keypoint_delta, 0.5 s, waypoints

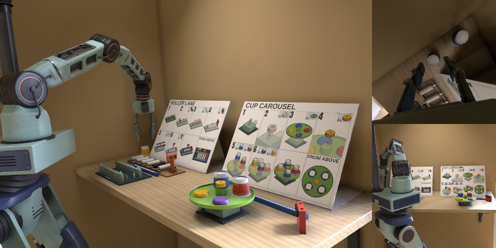R -223 271 1596, -5 99 13, 95 1 32, 55. Base. Camera 1171, -1 14 99, 100 7 0

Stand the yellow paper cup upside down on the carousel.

R497554502 B500500500
